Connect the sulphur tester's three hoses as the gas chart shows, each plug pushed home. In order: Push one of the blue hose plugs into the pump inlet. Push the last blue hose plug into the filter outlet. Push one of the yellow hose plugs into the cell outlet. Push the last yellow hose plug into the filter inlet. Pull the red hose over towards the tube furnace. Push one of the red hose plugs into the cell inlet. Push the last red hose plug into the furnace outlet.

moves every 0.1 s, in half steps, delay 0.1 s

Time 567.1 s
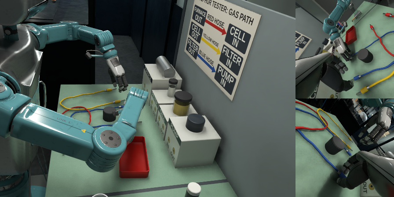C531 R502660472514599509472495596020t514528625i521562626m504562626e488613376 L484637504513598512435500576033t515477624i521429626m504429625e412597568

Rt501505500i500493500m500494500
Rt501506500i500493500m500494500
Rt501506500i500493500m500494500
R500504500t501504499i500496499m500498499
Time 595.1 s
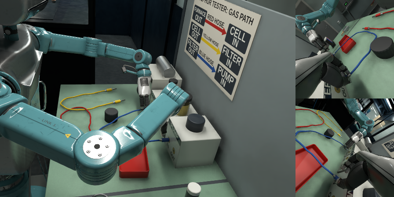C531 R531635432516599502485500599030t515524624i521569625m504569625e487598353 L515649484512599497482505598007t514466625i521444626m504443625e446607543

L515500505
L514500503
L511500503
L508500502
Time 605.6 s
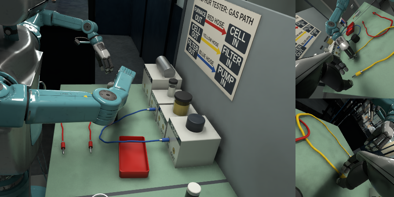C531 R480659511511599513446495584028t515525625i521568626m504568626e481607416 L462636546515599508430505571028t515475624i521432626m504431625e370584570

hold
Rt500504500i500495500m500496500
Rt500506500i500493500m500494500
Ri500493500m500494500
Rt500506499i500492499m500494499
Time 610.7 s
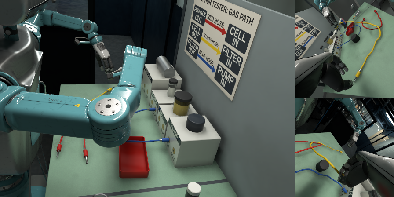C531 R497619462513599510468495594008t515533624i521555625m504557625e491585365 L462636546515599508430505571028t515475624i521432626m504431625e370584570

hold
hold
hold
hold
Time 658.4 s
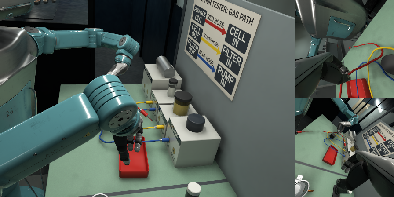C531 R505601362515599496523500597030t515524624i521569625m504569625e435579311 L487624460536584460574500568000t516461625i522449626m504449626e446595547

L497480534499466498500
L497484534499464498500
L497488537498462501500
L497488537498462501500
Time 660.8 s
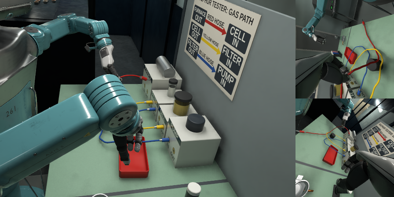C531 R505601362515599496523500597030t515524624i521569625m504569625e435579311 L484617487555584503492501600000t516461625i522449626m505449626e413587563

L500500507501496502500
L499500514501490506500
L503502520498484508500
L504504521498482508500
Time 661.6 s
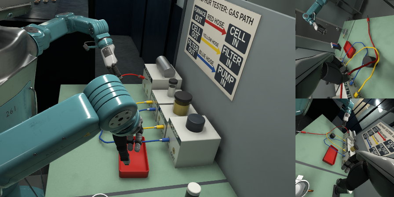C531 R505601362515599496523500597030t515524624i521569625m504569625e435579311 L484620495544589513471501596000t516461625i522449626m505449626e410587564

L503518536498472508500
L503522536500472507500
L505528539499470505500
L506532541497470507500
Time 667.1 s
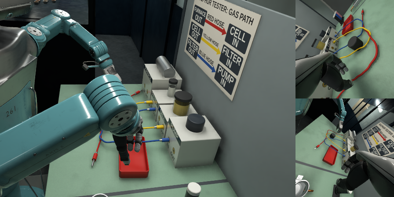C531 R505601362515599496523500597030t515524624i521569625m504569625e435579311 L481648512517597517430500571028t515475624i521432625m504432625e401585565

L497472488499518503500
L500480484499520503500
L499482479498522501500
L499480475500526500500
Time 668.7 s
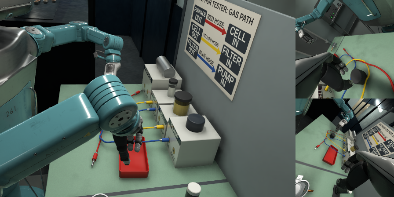C531 R505601362515599496523500597030t515524624i521569625m504569625e435579311 L480635480520598499512499599028t515475624i521432625m504432625e430594557

L498500447499538503500
L497500448499538503500
L497502448498538501500
L496502447500538500500
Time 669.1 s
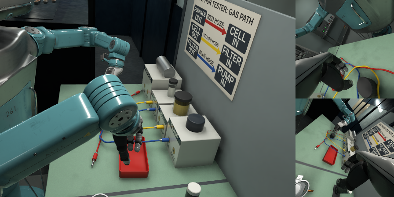C531 R505601362515599496523500597030t515524624i521569625m504569625e435579311 L479636468517598493539500592028t515475624i521432625m504432625e442598549

L494502445501538502500
L494502445499538503500
L496504447499536503500e549506446
L496504447499536503500
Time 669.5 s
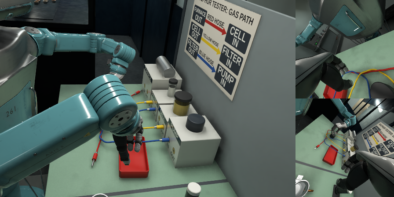C531 R505601362515599496523500597030t515524624i521569625m504569625e435579311 L478636457513599489562501578028t515475624i521432625m504432625e453600538

L496504447500536500500
L496506447500536500500
L497506448499534503500
L497506448499534503500
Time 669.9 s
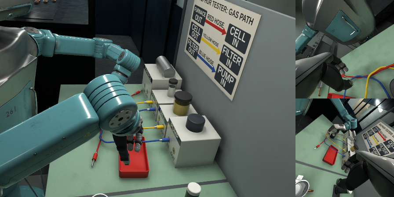C531 R505601362515599496523500597030t515524624i521569625m504569625e436579311 L477637446508599486581502559028t515475624i521432625m504432625e462602525

L496506451500534500500
L497506453500532500500
L496506455501530502500e523496437
L497506457499530503500
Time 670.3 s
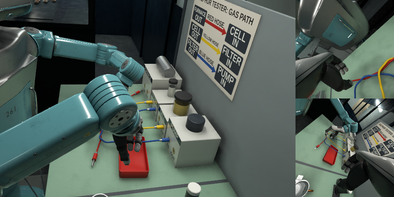C531 R505601362515599496523500597030t515524624i521569625m504569625e436579311 L476639436503599485592503539028t515475624i521432625m504432625e468602511

L498506459498530501500
L498510462500528500500
L497514464500526500500
L498518466500524500500
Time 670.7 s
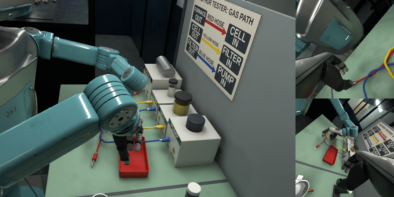C531 R505601362515599496523500597030t515524624i521569625m504569625e436579311 L475640428499599484598504519028t515475624i521432625m504432625e471603498

L499522468500522500500
L498524471500522500500
L499522475498520501500
L498520478498518501500
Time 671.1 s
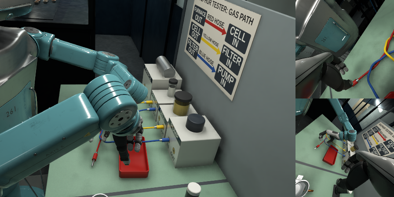C531 R505601362515599496523500597030t515524624i521569625m504569625e436579311 L475645421495599484600505503028t515475624i521432625m504432625e471604488

L499516479500514500500
L500510488502508499500
hold
L500500500500500500500
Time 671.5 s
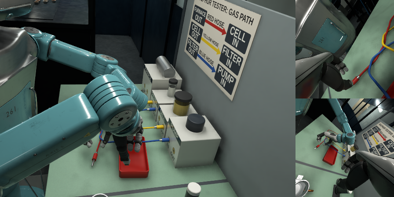C531 R505601362515599496523500597030t515524624i521569625m504569625e436579311 L475647419494599485600505496028t515475624i521432625m504432625e471605483

hold
hold
L501510502
L500520504
L500530504e498508504
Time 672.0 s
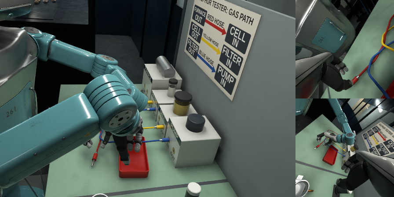C531 R505601362515599496523500597030t515524624i521569625m504569625e436579311 L475649419494599485600505496028t515475624i521432625m504432625e470606483

L499534503
L501536502
L500536500
L500532500
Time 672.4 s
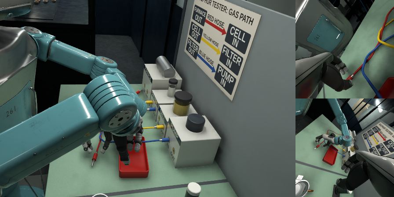C531 R505601362515599496523500597030t515524624i521569625m504569625e435579311 L475657420494599485600505496028t515475624i521432625m504432625e470608483

L500524500
L500514500
hold
hold
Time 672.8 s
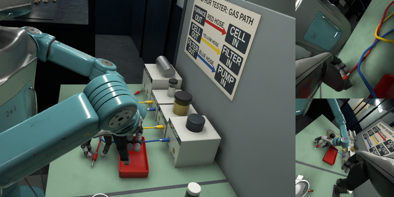C531 R505601362515599496523500597030t515524624i521569625m504569625e435579311 L475659419494599484600505496028t515475624i521432625m504432625e469610483

Lt500497500i500502500m500503500
Lt500495500i500505500m500505500
Lm500505500
Lt500495500i500505500m500506500
Lt501495500i500505500m500505500
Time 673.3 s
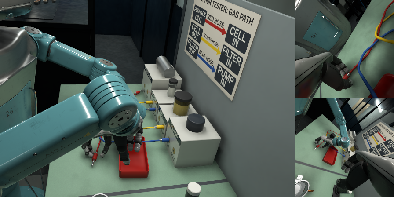C531 R505601362515599496523500597030t515524624i521569625m504569625e435579311 L475659419495599484600505496020t515472624i521436625m504437626e469610483

Lt501495500i500505500m500506500
Lt501494500i500505500m500506500
Lt501494500i500505500m500506500
Lt501498500i500505500m500501500
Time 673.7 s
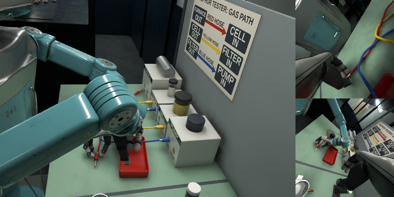C531 R505601362515599496523500597030t515524624i521569625m504569625e435579311 L475659419495599484600505496011t514469625i521443626m504443626e469610483

Li500506500m500500499
Lt501494498i500502499m500503498
Lt501489497i500504498m500505498
Lt502484496i499506497m500506498
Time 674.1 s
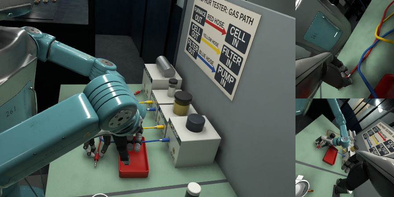C531 R505601362515599496523500597030t515524624i521569625m504569625e435579311 L475659419495599484600505496009t514469625i521445626m504444625e469610483

Lt502484496i499507497
hold
Lm500506498
L498502501
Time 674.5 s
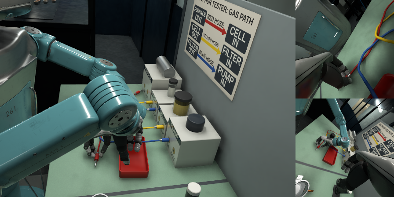C531 R505601362515599496523500597030t515524624i521569625m504569625e435579311 L475659419495599484600505496008t514468625i521445625m504444626e469610483

L497494499
L497488495
L496482493t501487496
L495484489t501489497i500506498m501505498
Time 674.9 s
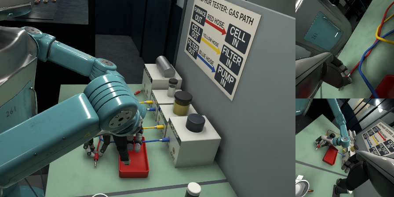C531 R505601362515599496523500597030t515524624i521569625m504569625e435579311 L474658419494599485600505496007t515467625i521445625m504444626e469609483

L495488484
L495492480500498500500
L495492477
L496494474
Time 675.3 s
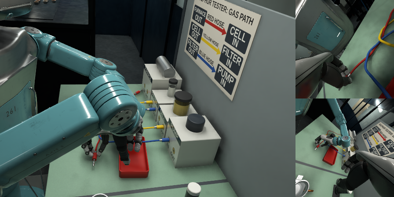C531 R505601362515599496523500597030t515524624i521569625m504569625e435579311 L473656415494599485600505497008t515467625i521445626m505444626e469608479

L495494473
L496496470500498500500e499486475
L496498470e501478474
L497498472500498500500
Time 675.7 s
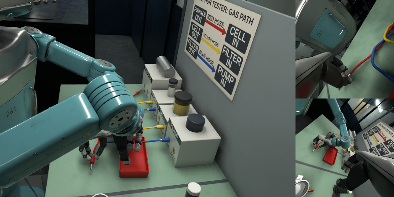C531 R505601362515599496523500597030t515524624i521569625m504569625e435579311 L473655410494599485600505498008t515467625i521445626m505444626e469606474

L498498473e497482476
L500500481
hold
hold
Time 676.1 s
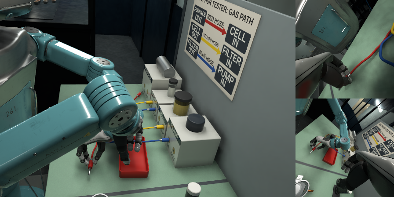C531 R505601362515599496523500597030t515524624i521569625m504569625e435579311 L472654405494599485600505498008t515467625i521445626m505444626e468603470

hold
L501484506493498500500
L502468515487496501500
L505458523482494501500
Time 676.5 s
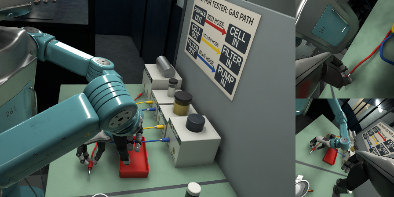C531 R505601361515599496523500597030t515524624i521569625m504569625e435579311 L473652406495598481600505499008t515467625i521445626m505444626e470603474

L507456524481494500500
L510460524483492499500e509488558
L515464524486490499500
L517470525488488500500
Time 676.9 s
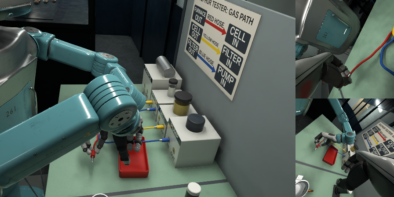C531 R505601362515599496523500597030t515524624i521569625m504569625e435579311 L474644410497595469600505503008t515467625i521445626m505444626e471601486

L521476522490486499500
L525480522493482500500
L528480523493478500500
L531482523494476501500
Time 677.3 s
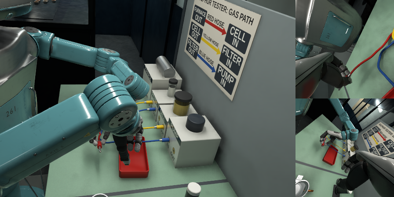C531 R505601362515599496523500597030t515524624i521569625m504569625e435579311 L479638415501593463599505515008t515467625i521445626m505444626e471601495

L532484522496476500500
L533488520497474499500
L534490517497472499500
L535492516497472499500
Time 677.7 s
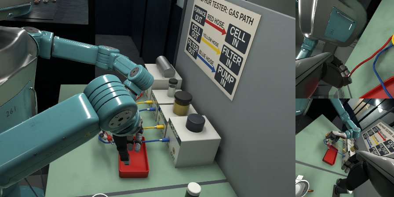C531 R505601362515599496523500597030t515524624i521569625m504569625e435579311 L486635419509592461594505533008t515467625i521445626m505444626e470601502

L534494514498474501500e497492525
L529498513500478500500
L525498510500480500500
L515500505
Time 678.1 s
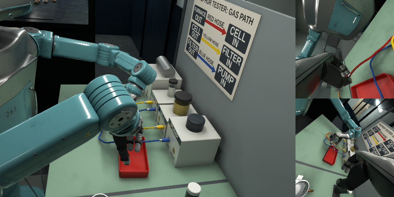C531 R505601362515599496523500597030t515524624i521569625m504569625e435579311 L493634422515591462587506549008t515467625i521445626m505444626e470599507

L505500501
hold
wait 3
L500500500
hold
